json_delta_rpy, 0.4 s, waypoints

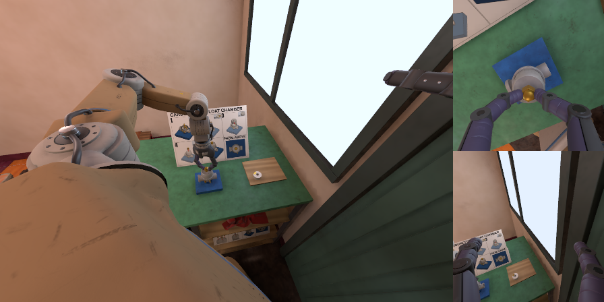R 386 11 594, 74 62 -27, 60 -79 -16, 126, tips 0 -74 146, 0 74 147. L 291 457 122, 0 0 -100, 56 -83 0, 13, tips 0 15 145, 0 -14 146. Base. Head 49 45. Camera 71 64 669, 47 53 -70, 75 -66 0

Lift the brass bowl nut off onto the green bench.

{"right": {"position": {"x": 0.1, "y": -0.4, "z": 0.0}, "rotation": {"roll": 0.1, "pitch": -0.1, "yaw": 0.0}}, "left": {"position": {"x": 0.2, "y": 0.3, "z": 0.3}, "rotation": {"roll": 0.0, "pitch": 0.1, "yaw": 48.7}, "grip": 0.00, "thumb": {"thumb_x": 0.0, "thumb_y": -19.1, "thumb_z": -9.1}, "index": {"index_x": 0.0, "index_y": 27.1, "index_z": -14.2}}, "head": {"pan": -0.1, "tilt": 0.0}}
